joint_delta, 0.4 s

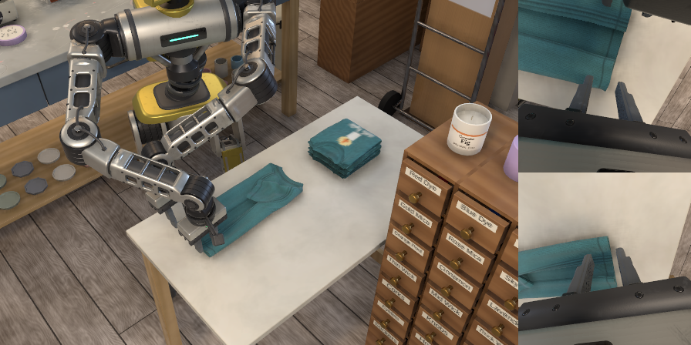R joints 74 19 -91 69 -93 82 27, 488 -82 43, -15 4 -99, 39 -92 -10, 35. L joints 86 -18 -115 67 -89 75 -72, 389 -119 44, 7 14 -99, 38 -92 -11, 36. Torso joints 432. Base. Camera 1380 -237 1139, -68 23 -70, 34 94 -2

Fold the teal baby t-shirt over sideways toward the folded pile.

R483489495474493483492500 L475490485473488484492500
